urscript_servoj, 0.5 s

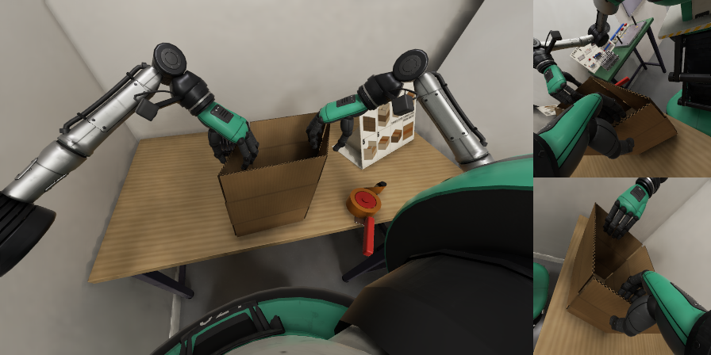R joints -1 58 23 119 89 -89 -31, 376 -330 1092, 0 0 -100, 61 79 0, 41, tips 15 18 124, 21 73 125, 4 74 126, -13 74 121, -28 67 109. L joints 73 10 -63 78 100 -92 -62, 407 -83 1093, 0 0 -100, 61 79 0, 40, tips 15 -18 124, 21 -74 125, 4 -74 125, -12 -77 122, -27 -86 110. Torso joints 355. Base. Camera 86 -31 1409, 59 -26 -76, -39 -92 1
servoj([-0.0159, 1.0068, 0.3944, 2.0805, 1.5508, -1.5591, -0.5380]) # right
rq_move(146) # right
set_thumb([0.015, 0.018, 0.124]) # right
set_index([0.021, 0.073, 0.125]) # right
set_middle([0.004, 0.074, 0.126]) # right
set_ring([-0.013, 0.074, 0.121]) # right
set_little([-0.028, 0.067, 0.109]) # right
servoj([1.2786, 0.1831, -1.0991, 1.3662, 1.7493, -1.6063, -1.0839]) # left
rq_move(147) # left
set_thumb([0.015, -0.018, 0.124]) # left
set_index([0.021, -0.074, 0.125]) # left
set_middle([0.004, -0.074, 0.125]) # left
set_ring([-0.012, -0.077, 0.122]) # left
set_little([-0.027, -0.086, 0.110]) # left
set_torso([0.355])
set_base([0.000, 0.000, 0.0000])

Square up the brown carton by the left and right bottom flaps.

rq_move(196) # right
set_thumb([0.015, 0.027, 0.124]) # right
set_index([0.021, 0.064, 0.125]) # right
set_middle([0.004, 0.062, 0.126]) # right
set_ring([-0.013, 0.064, 0.121]) # right
set_little([-0.028, 0.055, 0.109]) # right
rq_move(186) # left
set_thumb([0.015, -0.024, 0.124]) # left
set_index([0.021, -0.064, 0.125]) # left
set_middle([0.004, -0.064, 0.125]) # left
set_ring([-0.012, -0.066, 0.122]) # left
set_little([-0.027, -0.090, 0.109]) # left
set_base([0.000, 0.000, -0.0001])
